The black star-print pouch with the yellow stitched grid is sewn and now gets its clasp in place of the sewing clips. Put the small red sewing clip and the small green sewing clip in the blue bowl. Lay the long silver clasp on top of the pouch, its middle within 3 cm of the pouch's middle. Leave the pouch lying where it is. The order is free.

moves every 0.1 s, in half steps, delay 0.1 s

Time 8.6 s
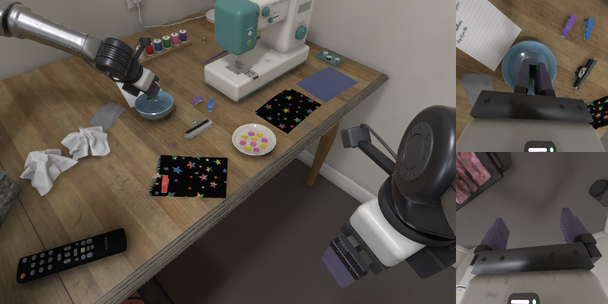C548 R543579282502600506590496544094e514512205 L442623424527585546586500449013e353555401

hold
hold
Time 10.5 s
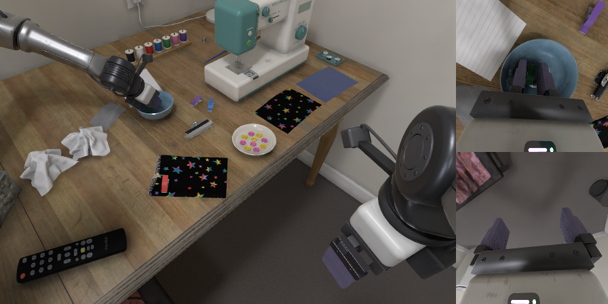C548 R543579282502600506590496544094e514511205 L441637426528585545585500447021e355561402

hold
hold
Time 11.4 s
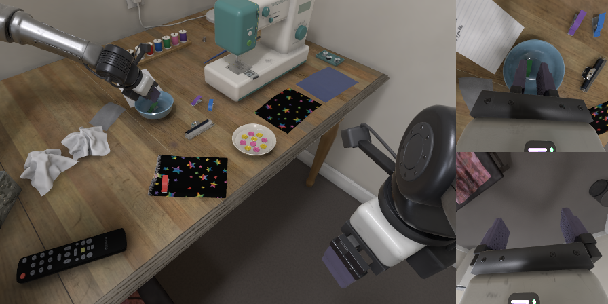C548 R543579282502600506590496544094e514511205 L442626423527585545586500449021e353558402

L526478406500482500500e544484499
L529488395500480500500e559488498
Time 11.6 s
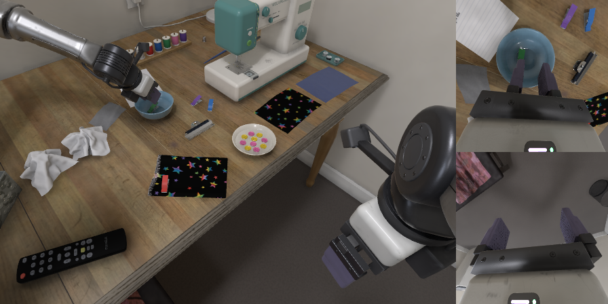C548 R543579282502600506590496544094e514512205 L444623415525585547588500453032e355555402

L529494390498478501500
L529492390498478501500
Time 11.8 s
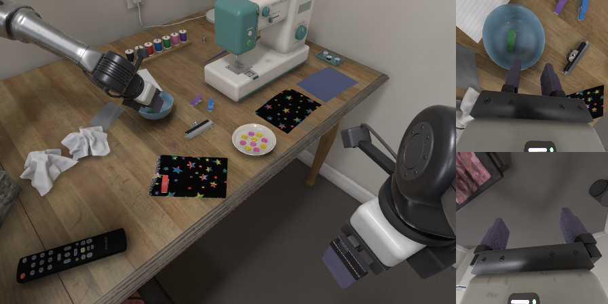C548 R543578282502600506590496544094e514512205 L447622404522585548592500460037e361554401

L529492389500478500500
L529492389500480500500e593496482
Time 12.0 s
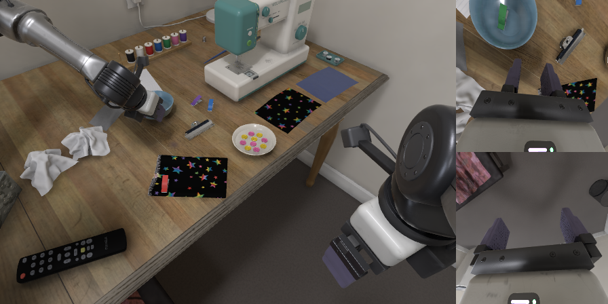C548 R543578282502600506590496544094e514512205 L449621393517585549595499467037e369554401

L529494389501480502500e598494477
L529494390499480503500e602496469
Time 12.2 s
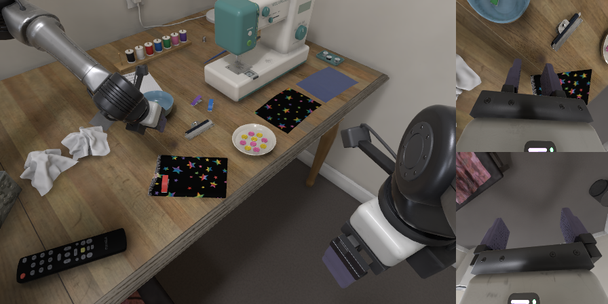C548 R543579282502600506590496544094e514512205 L452620381514585551597499474037e378554399

L527500394498478501500
L526508401500478500500
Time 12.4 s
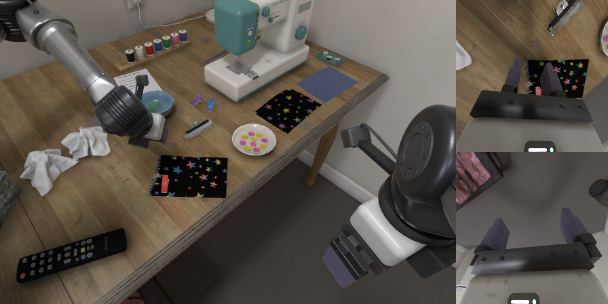C548 R543579282502600506590496544094e514512205 L455620370510585552598500481037e388553396

L522524412500480500500
L519538429500482500500
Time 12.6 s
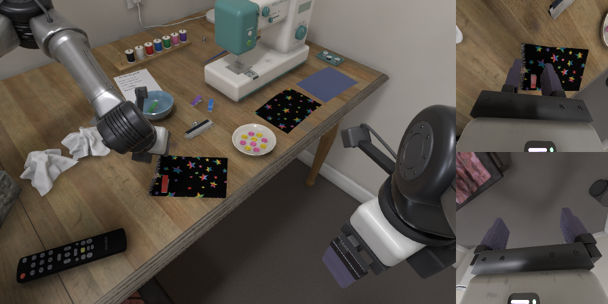C548 R543578282502600506590496544094e514512205 L457621360506585553599500489037e398555392

L512536450500486500500
L507526468500490500500
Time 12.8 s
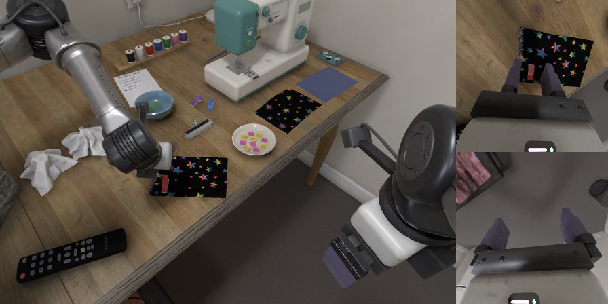C548 R543578282502600506590496544094e514512205 L459625353503585553600500495037e406558388

L502514486
hold
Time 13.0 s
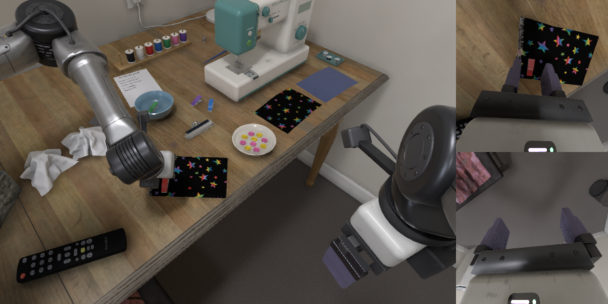C548 R543579282502600506590496544094e514512205 L460627350501585553600500499037e409561386

hold
hold
hold
